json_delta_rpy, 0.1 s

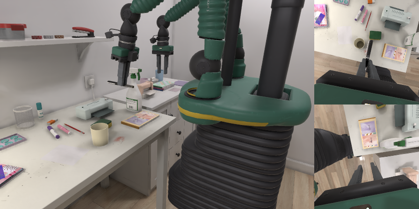R 418 -110 1007, -1 0 -100, 100 6 0, 30. L 378 279 1029, 20 1 -98, 0 -100 -1, 10. Base. Camera -194 924 1241, 50 -80 -34, -85 -53 2

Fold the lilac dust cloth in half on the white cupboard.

{"left": {"grip": 0.00}, "base": {"forward": -0.4, "left": -31.5, "turn_left": 0.1}}
